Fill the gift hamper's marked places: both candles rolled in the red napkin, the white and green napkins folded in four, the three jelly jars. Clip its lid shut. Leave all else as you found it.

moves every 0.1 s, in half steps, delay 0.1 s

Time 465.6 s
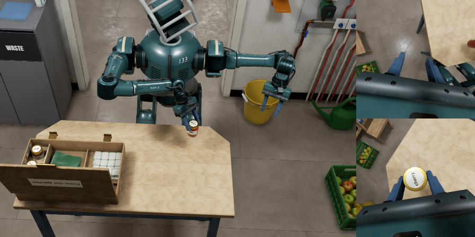C549 R528856547535584459426499433051e436799552 L608823543482592465410499544050e635816621

R423496471500524500500
R424498468500524500500
R425500470501524502500
R427498473501524502500
R430494474498524501500e448494521
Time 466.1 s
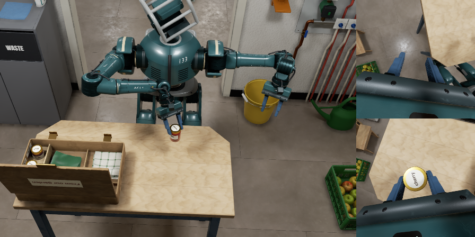C549 R505855538524584452411499454051e416798556 L608823543482592465410499544050e635816621

R429494472498524501500e451494524
R426494471500524500500e444498527
R426494471500524500500e447502528
R426494471500524500500e450502529
R425496474500524500500
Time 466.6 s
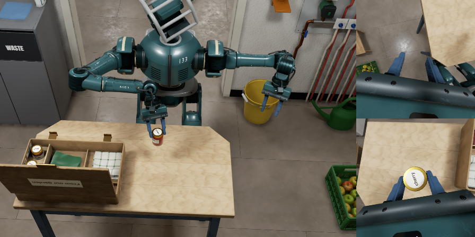C549 R487854531514584448404499472051e404798562 L608823543482592465410499544050e635816621

R424496477500524500500
R424496477500524500500
R424496477501524502500
R422496476501524502500e462502536
R420494477498524501500
